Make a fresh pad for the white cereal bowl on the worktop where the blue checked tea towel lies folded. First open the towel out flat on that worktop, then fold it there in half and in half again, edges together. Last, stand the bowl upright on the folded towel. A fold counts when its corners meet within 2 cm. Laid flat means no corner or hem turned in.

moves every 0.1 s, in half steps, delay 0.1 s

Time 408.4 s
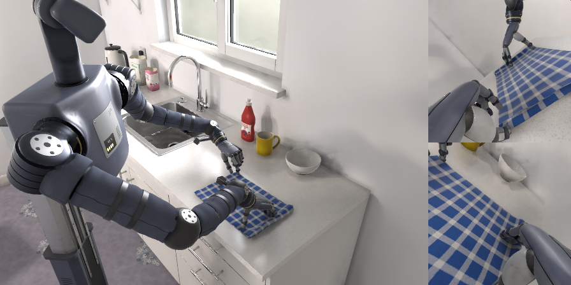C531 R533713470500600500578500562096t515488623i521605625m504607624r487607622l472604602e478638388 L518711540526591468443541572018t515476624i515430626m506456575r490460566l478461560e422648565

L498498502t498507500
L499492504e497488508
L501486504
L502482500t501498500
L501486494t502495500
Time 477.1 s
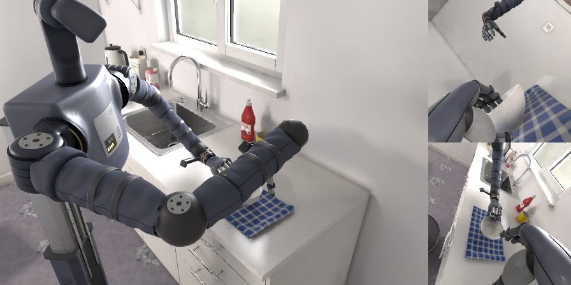C531 R532639433500600500476500597096t515487623i521605625m504606626r487607622l472604602e484601358 L510704509550565443463576554051t515488624i521421625m504423626r487421621l472414609e429635574

hold
hold
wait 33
L494492503
L487482508e498474514
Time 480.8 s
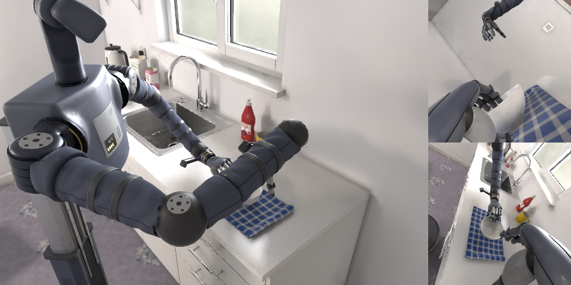C531 R532639433500600500476500597096t515487623i521605625m504606626r487607622l472604602e484601358 L510704509550565443463576554051t515487624i521420625m504421626r487420621l472417609e429635574

L480472517
L475464524502500500500
L481458533505500505500
L490456542507500509500
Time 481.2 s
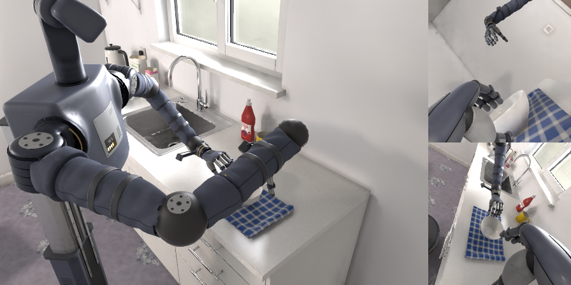C531 R532639433500600500476500597096t515487623i521605625m504606626r487607622l472604602e484601358 L506697513550566444462575555051t515487624i521420625m504421626r487420621l472417609e428628578

L499464549512502514500
L506474556515502520500
L509482561517500522500
L509490563521500521500
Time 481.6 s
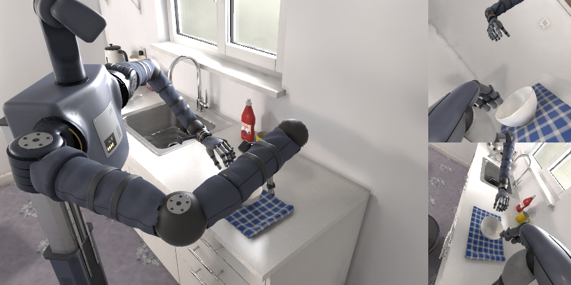C531 R532639433500600500476500597096t515487623i521605625m504606626r487607622l472604602e484601358 L505690525540577451454564562051t515487624i521420625m504421626r487420621l472417609e430610584

L513494563523500521500
L517498560525500521500
L520502556528500522500
L524504553527498520500
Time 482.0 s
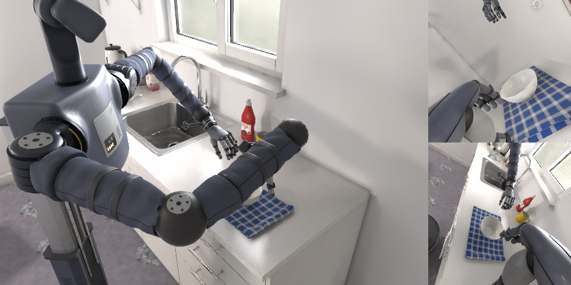C531 R532639433500600500476500597096t515487623i521605625m504606626r487607622l472604602e484601358 L508690539526590466445543572051t515487624i521420625m504421626r487420621l472417609e433599585

L523508547523498517500
L520508538518498514500
L512508527514498510500
L508506515509498505500
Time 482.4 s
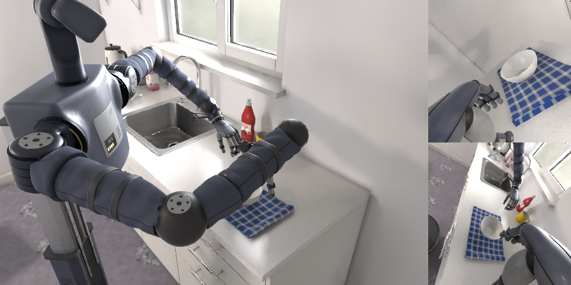C531 R532639433500600500476500597096t515487623i521605625m504606626r487607622l472604602e484601358 L512692550515597481440524576051t515487624i521420625m504421626r487420621l472417609e434598585

L505504505
hold
hold
L498500500
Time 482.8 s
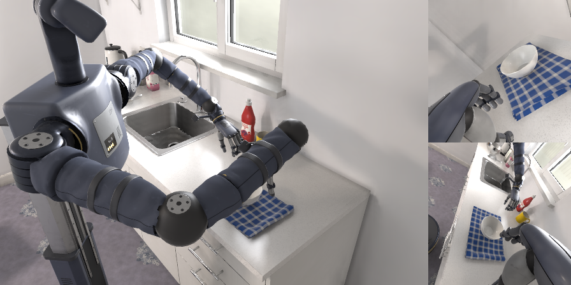C531 R532639433500600500476500597096t515487623i521605625m504606626r487607622l472604602e484601358 L513693551514598484439521576051t515487624i521420625m504421626r487420621l472417609e434600585

hold
hold
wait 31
L494494501500500502500t500501500i500498500m500498500r500498500l500499500
L486486504500498502500t500510500i500490500m500490500r500490500l500491499
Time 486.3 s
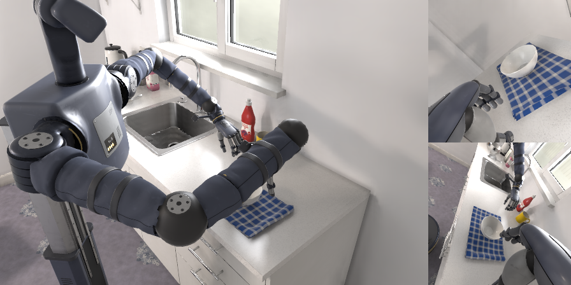C531 R532639433500600500476500597096t515487623i521605625m504606626r487607622l472604602e484601358 L513693551514598484439521576051t515487624i521420625m504421626r487420621l472417609e434600585

L477478507502496502500t500518500i500482500m500482500r500484500l500485496
L469470509502494502500t501521500i500479500m500477500r500476500l500482493
L465464511502492502500t500517499m500482500l500487494
L462462516502490502500
